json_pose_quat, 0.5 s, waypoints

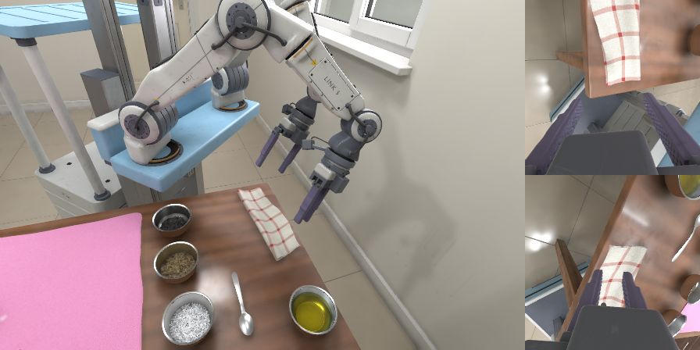R 692 -164 825, -23 -38 -90, -35 -83 44, 26. L 548 -29 836, -31 -39 -87, -54 -68 50, 80. Camera 759 -596 1276, -30 72 -62, 90 43 7
{"right": {"position": [0.692, -0.164, 0.825], "rotation": [0.216, 0.953, -0.200, -0.073], "gripper": 0.026}, "left": {"position": [0.548, -0.029, 0.836], "rotation": [0.244, 0.912, -0.319, -0.083], "gripper": 0.080}}

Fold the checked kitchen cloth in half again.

{"right": {"position": [0.641, -0.134, 0.839], "rotation": [0.160, 0.986, -0.004, -0.052]}, "left": {"position": [0.546, 0.033, 0.884], "rotation": [0.243, 0.912, -0.320, -0.085]}}
